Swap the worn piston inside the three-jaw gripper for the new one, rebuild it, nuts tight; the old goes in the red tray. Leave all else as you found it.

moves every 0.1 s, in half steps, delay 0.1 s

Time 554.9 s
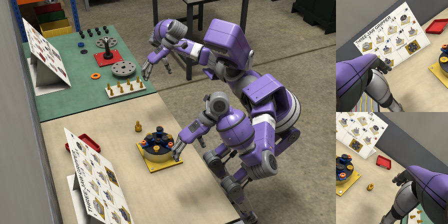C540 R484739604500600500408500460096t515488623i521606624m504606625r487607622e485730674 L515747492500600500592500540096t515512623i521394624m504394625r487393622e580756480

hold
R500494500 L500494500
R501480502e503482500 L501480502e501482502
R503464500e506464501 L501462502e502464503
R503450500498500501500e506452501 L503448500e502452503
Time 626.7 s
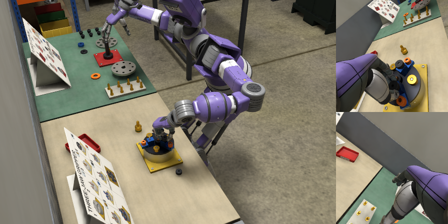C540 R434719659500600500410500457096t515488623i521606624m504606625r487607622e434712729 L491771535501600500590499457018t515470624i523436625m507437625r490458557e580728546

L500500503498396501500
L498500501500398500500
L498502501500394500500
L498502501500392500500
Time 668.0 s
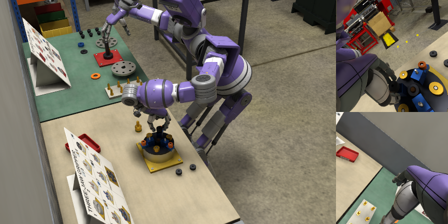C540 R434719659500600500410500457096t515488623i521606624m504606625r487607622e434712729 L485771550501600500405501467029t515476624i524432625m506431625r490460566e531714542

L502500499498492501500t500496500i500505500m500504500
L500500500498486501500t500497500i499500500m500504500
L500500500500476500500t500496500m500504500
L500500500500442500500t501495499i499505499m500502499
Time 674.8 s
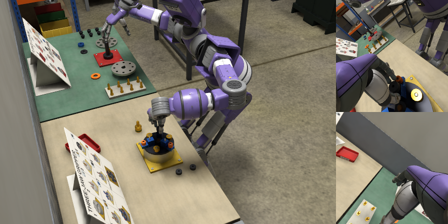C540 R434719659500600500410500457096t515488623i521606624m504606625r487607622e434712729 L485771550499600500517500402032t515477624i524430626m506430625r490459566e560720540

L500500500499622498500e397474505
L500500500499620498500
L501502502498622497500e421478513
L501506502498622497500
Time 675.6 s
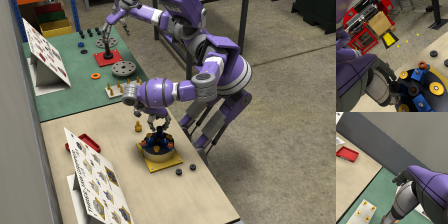C540 R434719659500600500410500457096t515488623i521606624m504606625r487607622e434712729 L485771550500600501405500468032t515477624i524430626m506430625r490459566e531713542

hold
Lt500496500i500506500m500505500
L500500500500496500500
L500500500500492500500t500496500i500506500m500505500
L500500500500490500500t500497500i500506500m500505500
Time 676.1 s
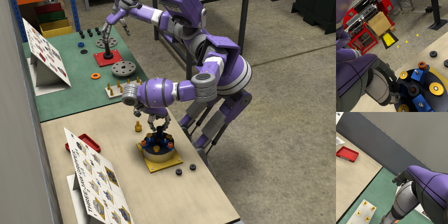C540 R434719659500600500410500457096t515488623i521606624m504606625r487607622e434712729 L485771550500600500405500467025t515474624i524434626m506434625r490459566e531713542

L500502500500488500500t500497501i500501500m500505500
L500502500500478500500t501494499i499504499m500503499
L500502500498440501500t502479493i498509496m499508495r500500498
L500502500498402501500t504469487i497515494m499514492r500500497e538508490
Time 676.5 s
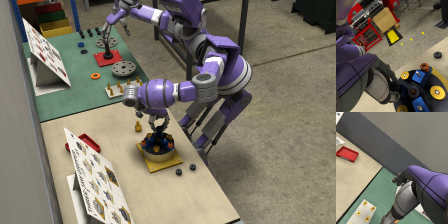C540 R434719659500600500410500457096t515488623i521606624m504606625r487607622e434712729 L485771550500600500409500458022t515473625i524436626m507436626r490459566e532714542

L502500499500384500500i497515494m499514493
L500498500500380500500t505469487i497517494m500515494r500500497
L500498500501380502500t505468486i497518493m500515493r500500497e591518492
L500498500501378502500
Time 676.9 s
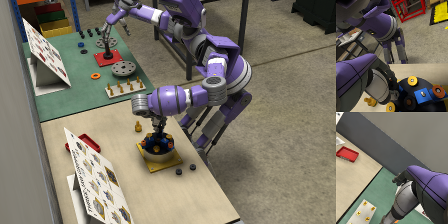C540 R434719659500600500410500457096t515488623i521606624m504606625r487607622e434712729 L485771550501600499463499407018t514470624i524437625m506437624r490459562e543716540

L502500499501378502500r500499497
L502500499501378502500
L501500502501380502500
L501500502498382501500r500499498
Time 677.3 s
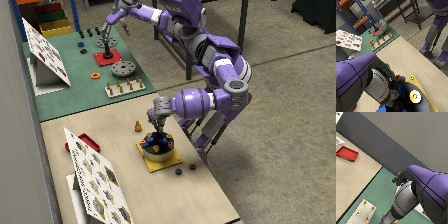C540 R434719659500600500410500457096t515488623i521606624m504606625r487607622e434712729 L485771550501600500548499412018t515470624i524437625m507437625r490459559e565722541

L501500502498384501500
L498500501500390503500
L498500501500394503500
L498500501498396501500e519512511
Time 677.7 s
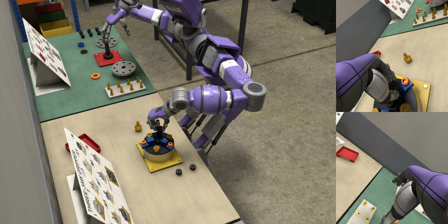C540 R434719659500600500410500457096t515488623i521606624m504606625r487607622e434712729 L485771550501600500597499474018t515470624i524437625m507437624r490458557e581728546

L500500503498396501500r500499499
L498500501498396501500
L498502501499394498500
L498500501499388498500e408462468
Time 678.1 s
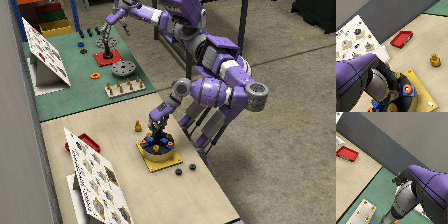C540 R434719659500600500410500457096t515488623i521606624m504606625r487607622e434712729 L485771550500600501589500546018t514470624i523437625m507437625r490457556e581729546

Re501498502 L497500500497384500500e384450469
L497500500497380500500
L500500500498376497500e360446487
L498500501498378497500
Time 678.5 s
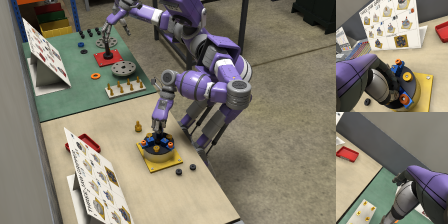C540 R434719659500600500410500457096t515488623i521606624m504606625r487607622e434711729 L485771550499600501526499596018t514470624i523437625m507438624r490457556e560720540

L500500500498384497500e386458511
L497500500498424497500
hold
hold
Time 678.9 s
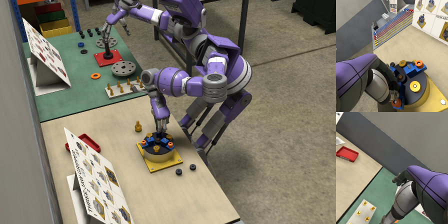C540 R434719659500600500410500457096t515488623i521606624m504606625r487607622e434712729 L485771550499600500455500589018t514470624i523437625m507438624r490457556e540713541

hold
L499500498499504498500t505475491i498513496m499511496
L499500498500508500500t502491498i499505499m500504499
L499498498500520500500t500501500i500499500m500499500
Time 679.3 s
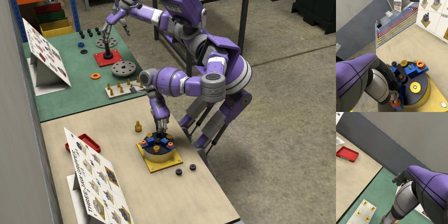C540 R434719659500600500410500457096t515488623i521606624m504606625r487607622e434712729 L485771550500600500453500588018t514470624i523437625m507437624r490457556e539712541

L499498498500534500500t500501500i500499500e526496497
L500498500500568500500t500501500i500498500m500498500
L500496500500600500500t500501500i500498500m500498500
L501498502500620500500t500504500i500495500m500495500r500501501
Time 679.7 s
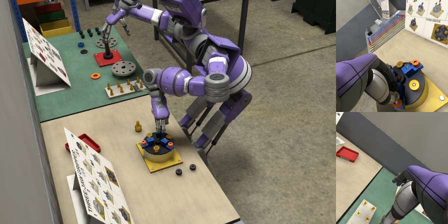C540 R434719659500600500410500457096t515488623i521606624m504606625r487607622e434712729 L485771550500600500477500597023t514473624i524435625m507435625r490457556e545713540

L501498502500622500500m500495500r500501505
L502500499500620500500t501503500r500501505
L502500499498614501500t501501500m500499500r500501505
L502500499500612503500t501500500r500501505
